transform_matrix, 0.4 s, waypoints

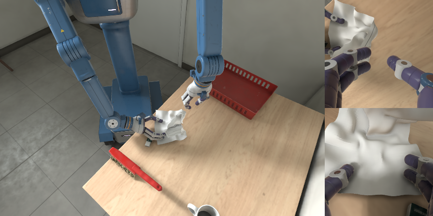R 526 192 16, 6 92 -40, 99 -2 11, 72, tips 0 -45 146, 12 44 147, -12 44 147. L 525 335 183, -14 -7 -99, -13 99 -6, 22, tips 0 20 145, 12 -19 147, -12 -19 147. Camera 996 153 799, -60 6 -80, 13 99 -2
right matrix: -0.089 0.994 0.060 0.526 0.401 -0.020 0.916 0.192 0.912 0.106 -0.397 0.016; gripper: 0.072; thumb: 0.000 -0.045 0.146; index: 0.012 0.044 0.147; middle: -0.012 0.044 0.147
left matrix: -0.981 -0.134 -0.139 0.525 -0.125 0.989 -0.075 0.335 0.147 -0.056 -0.988 0.183; gripper: 0.022; thumb: 0.000 0.020 0.145; index: 0.012 -0.019 0.147; middle: -0.012 -0.019 0.147

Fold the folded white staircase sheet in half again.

right matrix: -0.081 0.995 0.058 0.525 0.407 -0.020 0.913 0.192 0.910 0.097 -0.403 0.013; gripper: 0.071; thumb: 0.000 -0.044 0.146; middle: -0.012 0.044 0.146
left matrix: -0.979 -0.150 -0.140 0.527 -0.141 0.987 -0.077 0.337 0.150 -0.056 -0.987 0.183; gripper: 0.023; thumb: 0.000 0.021 0.146
